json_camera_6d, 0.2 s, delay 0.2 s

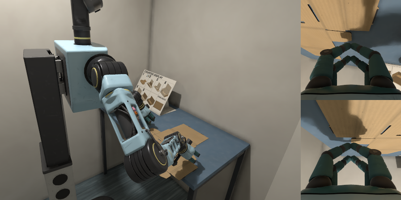R 214 286 911, 51 50 69, -63 -33 70, 0, tips 19 -7 129, 19 7 130, -19 6 129, -19 -6 130. L 2 146 1207, 46 73 50, -58 -18 79, 0, tips 19 7 129, 19 -7 129, -19 -7 129, -19 6 129. Base. Camera 1457, 6 -92 -39
{"right": {"position": [0.214, 0.286, 0.911], "rotation": [-0.586, 0.797, -0.147, -0.628, -0.332, 0.704], "gripper": 0.000, "thumb": [0.019, -0.007, 0.129], "index": [0.019, 0.007, 0.130], "middle": [-0.019, 0.006, 0.129], "ring": [-0.019, -0.006, 0.130]}, "left": {"position": [0.002, 0.146, 1.207], "rotation": [-0.674, 0.657, -0.338, -0.578, -0.185, 0.795], "gripper": 0.000, "thumb": [0.019, 0.007, 0.129], "index": [0.019, -0.007, 0.129], "middle": [-0.019, -0.007, 0.129], "ring": [-0.019, 0.006, 0.129]}, "base": [0.000, 0.000, 0.000]}

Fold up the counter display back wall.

{"right": {"position": [0.106, 0.267, 0.914], "rotation": [-0.575, 0.809, -0.125, -0.625, -0.335, 0.705], "gripper": 0.034, "thumb": [0.019, -0.029, 0.131], "index": [0.019, 0.029, 0.131], "middle": [-0.019, 0.029, 0.131], "ring": [-0.019, -0.029, 0.131]}, "left": {"position": [0.082, 0.156, 1.197], "rotation": [-0.691, 0.517, -0.505, -0.420, 0.280, 0.863], "gripper": 0.038, "thumb": [0.019, 0.031, 0.131], "index": [0.019, -0.031, 0.131], "middle": [-0.019, -0.030, 0.131], "ring": [-0.019, 0.031, 0.131]}, "base": [0.000, 0.000, 0.000]}
